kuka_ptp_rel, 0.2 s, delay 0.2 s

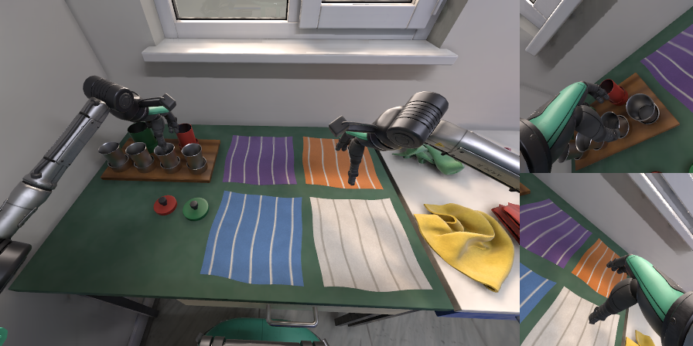R joints 57 60 -53 123 -135 79 -125, 495 -199 942, 0 0 -100, 100 0 0, 96, tips 15 -12 123, 21 106 124, 4 106 125, -13 107 122, -28 104 102. L joints 43 43 -24 95 38 -76 22, 601 298 923, 1 0 -100, -100 0 -1, 66, tips 15 -7 125, 24 -88 125, 6 -89 125, -10 -40 65, -21 -39 58. Torso joints 259. Base. Camera 130 3 1309, 66 3 -75, 4 -100 0

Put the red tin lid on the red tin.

L: PTP_REL {A1 -8.99, A2 5.96, A3 4.62, A4 8.35, A5 1.93, A6 1.58, A7 3.76}
L: GRIP(57.3)
L: SET_thumb({thumb_x -0.4, thumb_y -3.9, thumb_z 0.2})
L: SET_index({index_x 0.0, index_y 3.4, index_z 0.0})
L: SET_middle({middle_x 0.0, middle_y 2.2, middle_z 0.3})
